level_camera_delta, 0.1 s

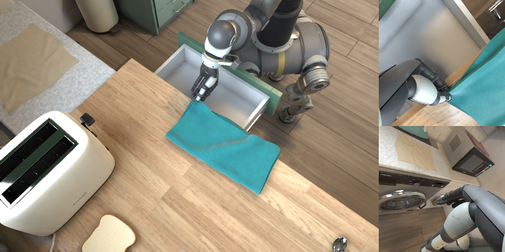R -158 581 932, -1 100 0, -100 -1 -9, 81, tips 13 -10 103, 18 89 104, 3 89 105, -11 90 102, -24 88 86. L 2 768 458, -56 45 -69, -29 -89 -35, 0, tips 13 -32 106, 17 -45 106, 3 -43 106, -11 -42 102, -23 -45 92. Camera 1696, -3 90 43, 100 4 0

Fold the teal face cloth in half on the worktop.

R500500500 L498494500t502478491i499512495m500505497r500504500l500505500
